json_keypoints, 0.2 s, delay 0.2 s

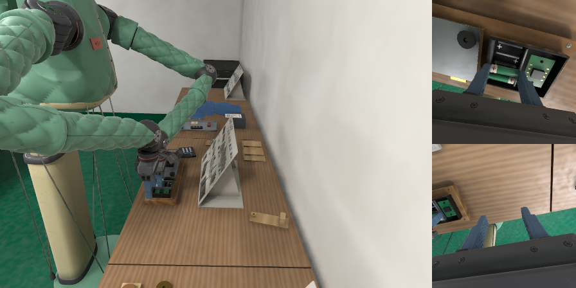R 398 -361 182, 0 0 -100, 0 -100 0, 60. L 383 -110 56, 0 12 -99, 0 -99 -12, 49. Base. Camera 603 -1183 745, 1 91 -42, 100 0 3
{"right": {"points": [398.4, -361.7, 302.1, 397.9, -321.6, 182.2, 398.1, -401.4, 182.0]}, "left": {"points": [383.5, -123.8, 175.3, 383.4, -144.2, 52.1, 383.5, -75.9, 60.0]}, "base": [0.0, 0.0, 0.000]}

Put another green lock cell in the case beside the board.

{"left": {"points": [383.4, -124.3, 175.0, 383.2, -151.9, 50.9, 383.4, -68.7, 60.8]}}
